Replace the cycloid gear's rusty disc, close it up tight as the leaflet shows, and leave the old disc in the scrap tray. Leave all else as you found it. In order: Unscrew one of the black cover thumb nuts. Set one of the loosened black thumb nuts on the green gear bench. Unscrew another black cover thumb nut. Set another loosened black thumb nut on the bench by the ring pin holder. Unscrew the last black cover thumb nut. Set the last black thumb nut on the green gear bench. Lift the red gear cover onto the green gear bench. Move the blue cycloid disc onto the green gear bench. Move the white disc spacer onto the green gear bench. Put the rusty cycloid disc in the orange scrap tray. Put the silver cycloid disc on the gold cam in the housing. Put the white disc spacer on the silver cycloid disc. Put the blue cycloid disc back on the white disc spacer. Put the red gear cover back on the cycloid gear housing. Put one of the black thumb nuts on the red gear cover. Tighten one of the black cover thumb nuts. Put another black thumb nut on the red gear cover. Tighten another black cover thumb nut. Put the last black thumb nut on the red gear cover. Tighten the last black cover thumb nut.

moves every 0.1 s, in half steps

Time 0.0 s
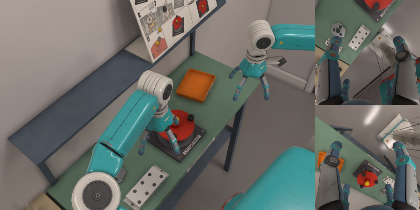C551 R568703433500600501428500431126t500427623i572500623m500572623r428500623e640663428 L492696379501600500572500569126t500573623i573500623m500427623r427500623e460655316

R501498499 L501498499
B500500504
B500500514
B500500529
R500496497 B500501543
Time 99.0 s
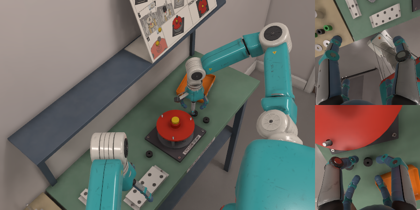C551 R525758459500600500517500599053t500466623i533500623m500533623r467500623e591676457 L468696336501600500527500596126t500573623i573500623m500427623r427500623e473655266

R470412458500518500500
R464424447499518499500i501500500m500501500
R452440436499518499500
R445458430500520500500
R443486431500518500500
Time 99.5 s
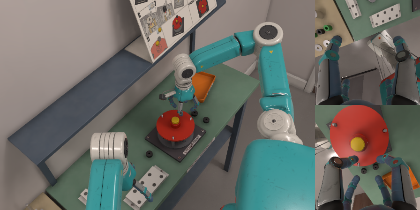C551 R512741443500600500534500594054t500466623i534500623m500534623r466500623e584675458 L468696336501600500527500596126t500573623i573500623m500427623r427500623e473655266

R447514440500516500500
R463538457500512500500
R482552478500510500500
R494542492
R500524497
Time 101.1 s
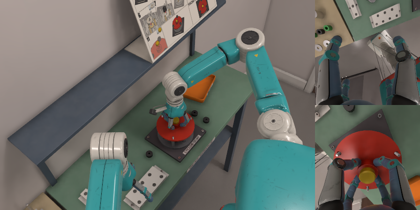C551 R505753434500600500542501591036t500475622i525500622m500525622r475500622e572681459 L468696337501600500527500596126t500573623i573500623m500427623r427500623e473655266

Rt500519491i471500484m500471484r529500484
R501494499
R501488499m500473486r527500486
R501478499
R501464499
R504458501
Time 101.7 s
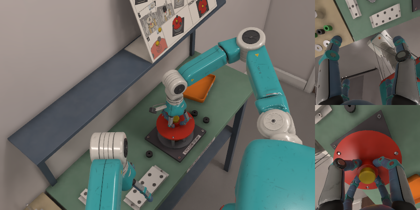C551 R505749434500600499542501591034t500476621i524500622m500524621r476500621e572680459 L468696337501600500527500596126t500573623i573500623m500427623r427500623e473655266

R518460513
R537472530
R557484550
R573492565
R581496571
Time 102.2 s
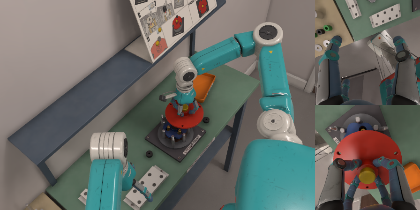C551 R517744445499600499542501591034t500476621i524500622m500524621r476500621e587675457 L468696337501600500527500596126t500573623i573500623m500427623r427500623e473655266

R582500570
R581506571
R581508571
R581510571
R582514570
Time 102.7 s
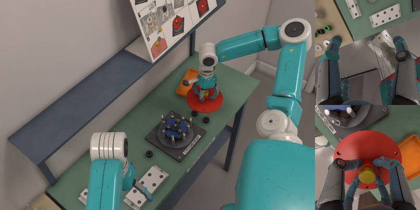C551 R537747463499600499542501591034t500476621i524500622m500524621r476500621e605667450 L468696337501600500527500596126t500573623i573500623m500427623r427500623e473655266

R582518570
R579520570
R578524569e518500492
R576530567
R573540565
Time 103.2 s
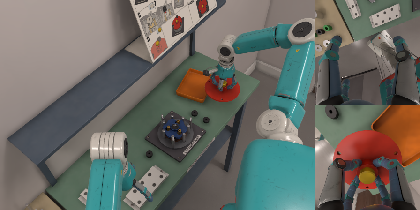C551 R561756485499600499542501591034t500476621i524500622m500524621r476500621e611666447 L468696337501600500527500596126t500573623i573500623m500427623r427500623e473655266

R569548558
R552554543
R534554528
R516538512
R506520502
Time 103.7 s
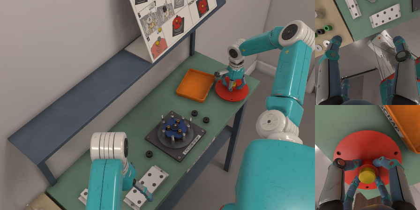C551 R573770495500600499542501591034t500476621i524500622m500524621r476500622e606670451 L468696337501600500527500596126t500573623i573500623m500427623r427500623e473655266

R501506499
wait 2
R500500497t500513495i479500490m500479490r521500490
R500502497t500504498i492500497m500492497r508500497
Rt500499500i501500500m500501500r499500500
R500496500t500498500i502500500m500502500r498500500
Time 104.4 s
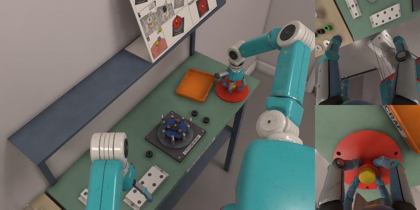C551 R573772495500600500542500591038t500474621i526500622m500525622r474500622e606670451 L468696336501600500527500596126t500573623i573500623m500427623r427500623e473655266

R500480500t500497500i503500500m500503500r497500500
R501462499t500496500i504500500m500503500r497500500
R501452499t500494501i506500501m500506501r494500501
R501454499i506500501m500506501r494500501
R501472499t500496501m500505501
